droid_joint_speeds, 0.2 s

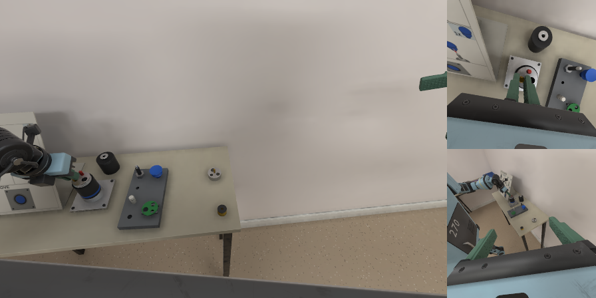R joints 62 87 -34 116 -35 62 -52, 365 -285 434, 24 88 -41, 97 -24 4, 110. L joints 16 67 -10 113 -125 78 36, 423 464 121, 38 7 -92, 18 -98 0, 11. Torso joints 514. Base. Head 4 46. Camera 98 6 600, 69 5 -72, 7 -100 0

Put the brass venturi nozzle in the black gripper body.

[0.00, 0.00, 0.00, 0.00, 0.00, 0.00, 0.00, 0.00, 0.01, -0.04, -0.04, -0.04, -0.03, -0.01, -0.02, 1.00, 0.000, 0.000, 0.000, 0.00, 0.00, 0.00]
